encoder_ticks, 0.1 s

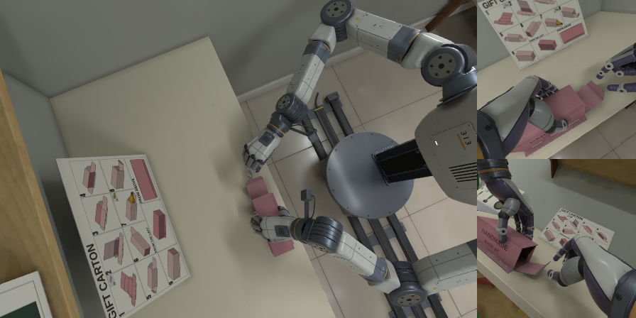R joints 34 60 -48 112 25 -19 53, 602 -194 65, 49 43 -76, 75 23 62, 12, tips 15 28 125, 15 65 126, 6 43 74, -10 40 66, -21 39 60. L joints 54 9 -48 90 33 -79 52, 614 -63 64, -5 -34 -94, -99 15 0, 64, tips 15 -9 125, 21 -91 128, 4 -85 126, -12 -85 122, -28 -86 109. Torso joints 591. Camera 692 -109 989, -6 -15 -99, -92 40 0
2438,2734,1507,3322,2330,1833,2652,12,15,28,125,15,65,126,6,43,74,-10,40,66,-21,39,60,2661,2156,1497,3075,2428,1150,2645,64,15,-9,125,21,-91,128,4,-85,126,-12,-85,122,-28,-86,109,591

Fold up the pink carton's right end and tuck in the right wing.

2252,2632,1689,3326,2153,1836,2735,11,15,28,125,15,65,125,6,44,74,-10,41,66,-21,39,60,2660,2155,1496,3074,2426,1150,2646,48,15,-23,124,21,-91,128,5,-71,124,-12,-85,122,-28,-86,109,591
